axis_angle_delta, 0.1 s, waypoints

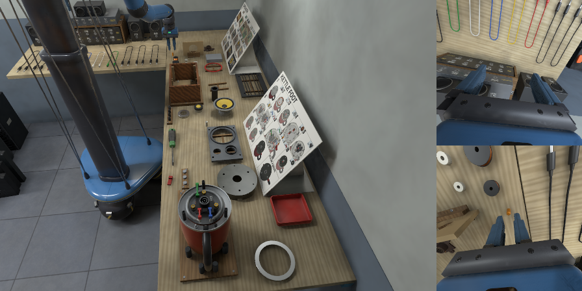R 482 -338 52, 0 0 -100, -5 100 0, 23. L 520 309 270, 0 0 -100, -16 99 0, 94. Base. Camera -1194 -665 841, 71 1 -70, 2 -100 0

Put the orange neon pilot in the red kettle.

right position: 0.0 -0.1 -1.1; rotation: -0.01 -0.92 -0.40 0.6
left position: 0.0 0.0 0.0; rotation: 0.02 -0.01 -1.00 0.5
base: 0.0 0.0 0.0
